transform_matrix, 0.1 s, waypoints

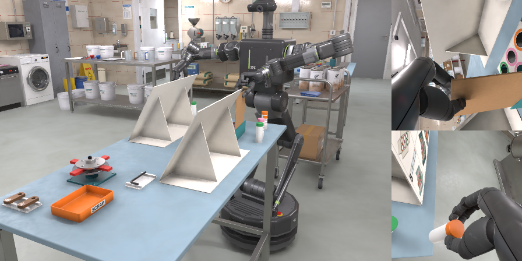R 387 -327 1042, 0 0 -100, 98 -18 0, 23, tips 15 27 124, 24 65 125, 6 66 125, -10 43 56, -22 42 51. L 498 162 1060, 78 20 -59, -34 93 -14, 0, tips 15 -39 124, 24 -50 126, 6 -52 125, -10 -43 56, -22 -41 51. Base. Camera 1825 1023 1380, -72 -62 -30, -65 76 -1
right matrix: 0.178 0.984 -0.001 0.387 0.984 -0.178 0.002 -0.327 0.001 -0.002 -1.000 1.042; gripper: 0.023; thumb: 0.015 0.027 0.124; index: 0.024 0.065 0.125; middle: 0.006 0.066 0.125; ring: -0.010 0.043 0.056; little: -0.022 0.042 0.051
left matrix: -0.523 -0.341 0.781 0.498 -0.311 0.930 0.198 0.162 -0.794 -0.140 -0.592 1.060; gripper: 0.000; thumb: 0.015 -0.039 0.124; index: 0.024 -0.050 0.126; middle: 0.006 -0.052 0.125; ring: -0.010 -0.043 0.056; little: -0.022 -0.041 0.051
base: 0.000 0.000 0.000

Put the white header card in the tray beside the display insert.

right matrix: 0.186 0.983 -0.003 0.387 0.983 -0.186 0.004 -0.327 0.004 -0.004 -1.000 1.042; gripper: 0.009; thumb: 0.016 0.041 0.120; index: 0.023 0.058 0.123; middle: 0.007 0.057 0.121; ring: -0.010 0.042 0.057; little: -0.021 0.041 0.052
left matrix: -0.522 -0.345 0.780 0.498 -0.307 0.929 0.206 0.162 -0.796 -0.132 -0.591 1.059; thumb: 0.021 -0.063 0.113; index: 0.021 -0.038 0.121; middle: 0.005 -0.043 0.120; little: -0.021 -0.041 0.052
